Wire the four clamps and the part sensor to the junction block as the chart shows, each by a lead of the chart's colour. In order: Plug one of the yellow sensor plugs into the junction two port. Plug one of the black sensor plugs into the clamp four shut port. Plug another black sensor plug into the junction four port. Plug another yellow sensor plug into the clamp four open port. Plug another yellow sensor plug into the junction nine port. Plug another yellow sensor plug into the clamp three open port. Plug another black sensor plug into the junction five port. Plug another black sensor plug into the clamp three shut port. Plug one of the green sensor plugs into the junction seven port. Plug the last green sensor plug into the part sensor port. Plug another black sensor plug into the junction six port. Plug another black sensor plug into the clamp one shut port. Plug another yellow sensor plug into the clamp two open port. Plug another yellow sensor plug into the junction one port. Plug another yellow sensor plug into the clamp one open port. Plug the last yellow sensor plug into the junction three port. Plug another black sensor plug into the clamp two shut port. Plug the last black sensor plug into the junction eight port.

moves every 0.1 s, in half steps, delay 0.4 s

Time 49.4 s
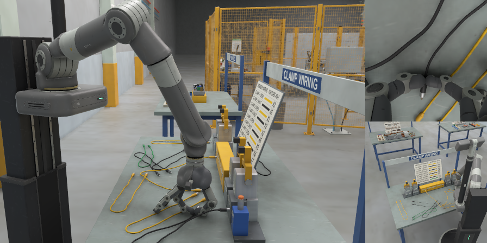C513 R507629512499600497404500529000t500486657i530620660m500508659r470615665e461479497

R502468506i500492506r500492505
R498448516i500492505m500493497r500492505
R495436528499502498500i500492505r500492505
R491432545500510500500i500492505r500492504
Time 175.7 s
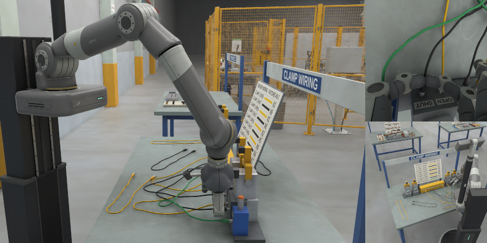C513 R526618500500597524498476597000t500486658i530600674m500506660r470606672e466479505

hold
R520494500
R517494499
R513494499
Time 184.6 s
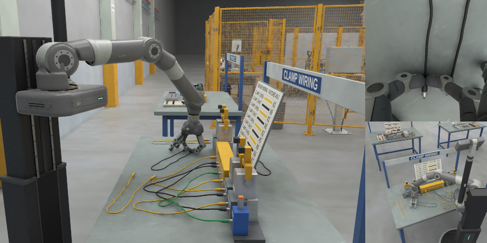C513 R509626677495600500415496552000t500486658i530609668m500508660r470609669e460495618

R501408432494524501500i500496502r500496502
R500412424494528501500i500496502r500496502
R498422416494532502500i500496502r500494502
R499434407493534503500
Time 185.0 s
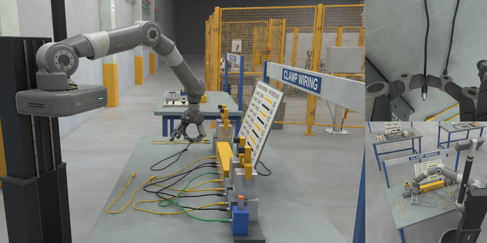C513 R509608669496600500418497557000t500486658i530604672m500508660r470603672e459475613

R498450396493536503500i500496501r500497501e480440465
R498466390493538503500
R497486388493538503500i500497501
R501504386493536505500
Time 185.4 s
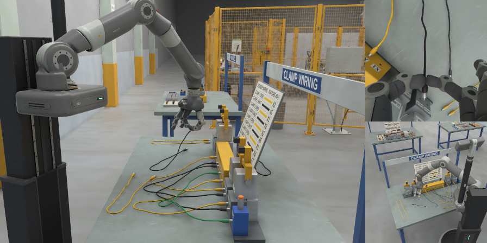C513 R509590653496600498433499574000t500487658i530599675m500509660r470596675e454456603

R504524389493534505500
R506540393493534505500
R510552402493532505500e531524482
R512562408495530504500e537536486
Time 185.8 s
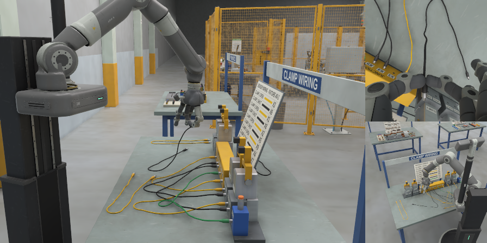C513 R508584629493600495456501590000t500487658i530595676m500508660r470595676e452447595

R521572417496526502500e547548482
R526578423496522502500
R532578438498514501500
R536572452
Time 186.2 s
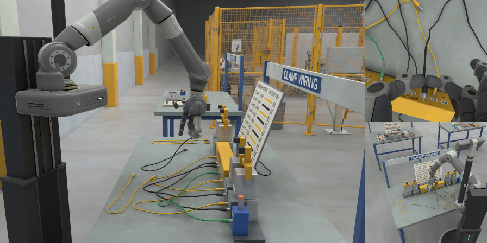C513 R511594606488599493481504598000t500487658i530595676m500508660r470595676e459452589

R535556470
R530538485499500498500
R517518495
R506504498
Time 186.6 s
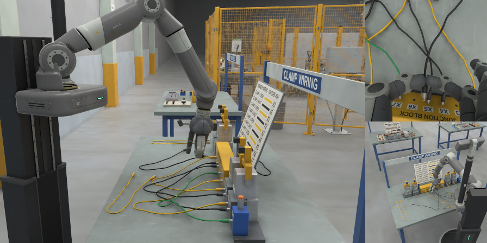C513 R517611590485599494494506600000t500487658i530594676m500508660r470595676e470465584

hold
hold
R501500502t500506496i500502499m500490494r500501500
R504502500t500510494i500504498m500484490r500503499
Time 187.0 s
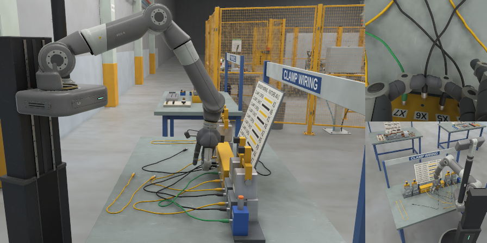C513 R522618587485599493495506600000t500487658i530594676m500508660r470595676e474471583

R508504499t500513492i500502499m500480487r500502499
R510504498r500499500
R508504499i500498501r500498501
R508504499500502500500t500513492m500479486
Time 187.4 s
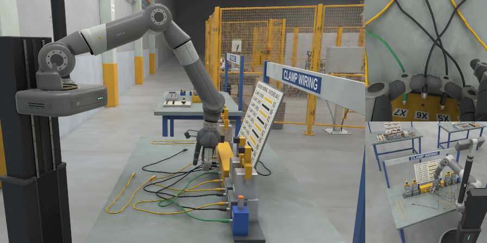C513 R522618587486599493495506600000t500487658i530595676m500508660r470596676e474472583

R510504498
R510502498
R508502499
R508502499
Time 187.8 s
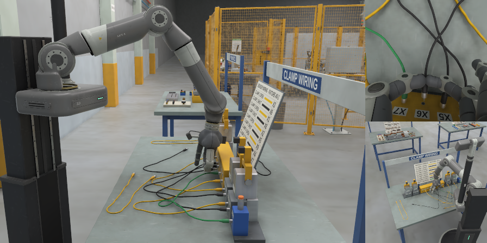C513 R524619587486599493494506600000t500487658i530596675m500508660r470597675e474473582

R508502499
R508502499
hold
R504498498500500496500
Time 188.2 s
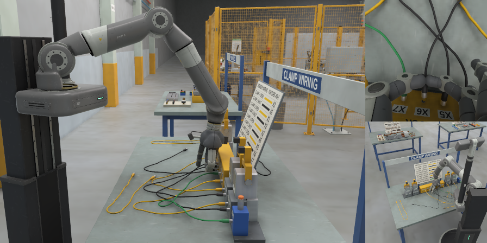C513 R526619587486599493495506600000t500487658i530595676m500508660r470598675e475475582

R504494500501498487500
R503492503500496480500
R503488503501494478500
R506488504503494481500
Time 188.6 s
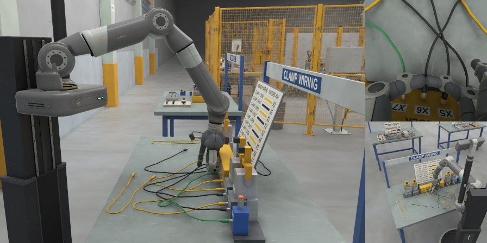C513 R527620587486599494495506600000t500487658i530595676m500508660r470598675e475475582

R508492503
R514494503
R519494503
R519494503
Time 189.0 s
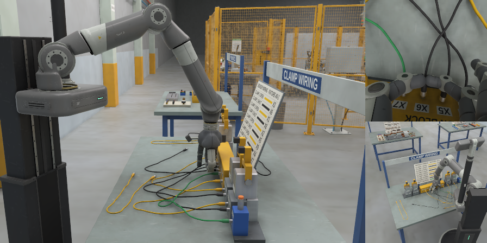C513 R527619587500600494492506600000t500487659i530595676m500508661r470596676e472469583

R519494503
R518492501
hold
hold
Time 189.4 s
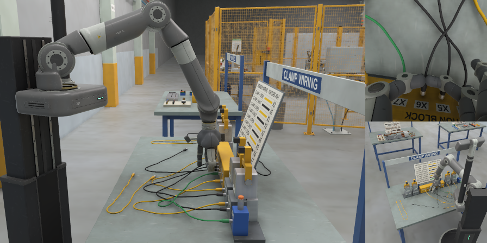C513 R528618587501600494492506600000t500487659i530595676m500508661r470596676e473469582

R512494502
R507494501
R503494501
R501494502
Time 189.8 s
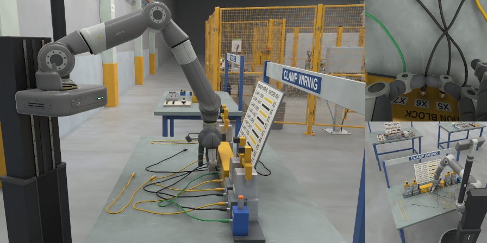C513 R528619587501600494492506600000t500487659i530595676m500508661r470596676e473469582

hold
R501494502
hold
hold
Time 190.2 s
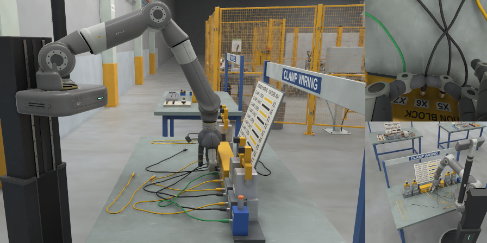C513 R528618587502600495492506599000t500487659i530595676m500508661r470596676e473469582

R500500500500500500500t500515490m500479485r500499500
hold
hold
hold
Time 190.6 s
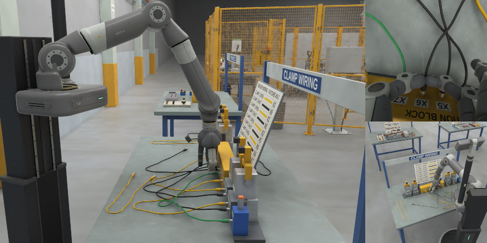C513 R528618587502600495492506599000t500487659i530595676m500508661r470596676e473469582

R500500500500500500500
hold
hold
hold
Rt500514491m500479486
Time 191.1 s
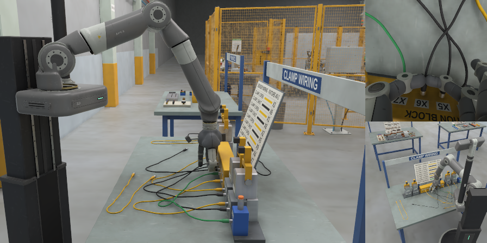C513 R528619587501600495492506600000t500487659i530595676m500508661r470594676e473469582

Rt500510493i500507497m500485490r500508497
Rt500501497i500517491m500498496r500520489
Rt500495499i500522487m500507499r500522487
Rt500494500i500516489m500509500r500518488
Rt500495500i500513490m500508501r500513490
Ri500508493m500503501
Rt500499500
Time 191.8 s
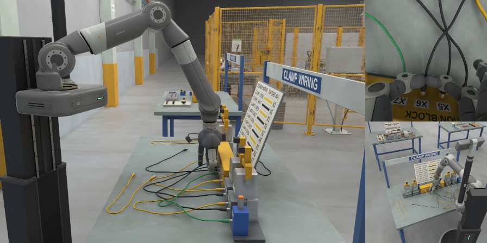C513 R528619587501600495492506600000t500486658i530607670m500509660r470608669e473469582

hold
R500496500i500504496
R501494502499498498500t500501500i500505496
hold
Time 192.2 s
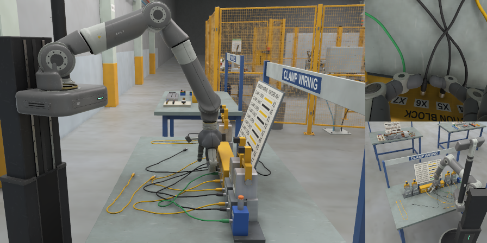C513 R528619587501600495492506600012t500481658i530623659m500517660r470624658e473469582

R496496502i500503497
R488478507
R479460518
R474462535500498500500
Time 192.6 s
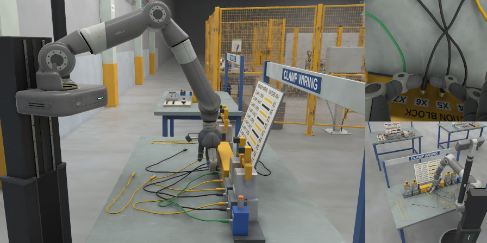C513 R528618588502600494491506599012t500481658i530623658m500516660r470625657e472468583

R474474555500496500500t500496500m500503500
R475486578501488502500
R473494594501480502500
R474498601501472502500
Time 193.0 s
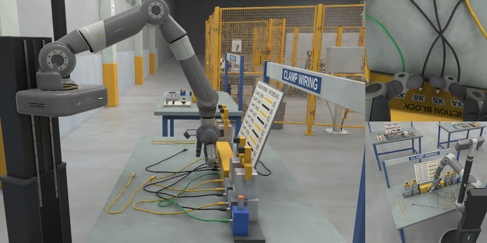C513 R525612591502600494491506599011t500482658i530625657m500516660r470625657e468462585

R474500601501468502500
R474500601501466502500e481512546
R473500603501464502500e481514546
R473500603501462502500e484518539
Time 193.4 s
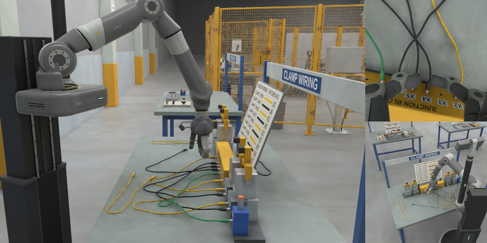C513 R519609609502600495479505598018t500478658i530625657m500519661r470625657e464461594

R475502603502462504500e487522536
R474502601502464504500
R474502601501464502500
R473502603501466502500
